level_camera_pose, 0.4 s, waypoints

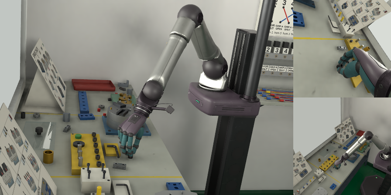R 14 606 1270, 0 100 0, -59 0 -81, 11, tips 16 34 124, 23 60 125, 6 61 125, -10 40 62, -21 40 56. Base. Camera 631, 3 30 95, 99 -11 0
R504651568500600500441500419011t500500500i500500500m500500500r500500500l500500500 B500500500

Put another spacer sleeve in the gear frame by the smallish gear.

R503650568500600500441500419000t500509497i499497499m500496498r500500496l500500497
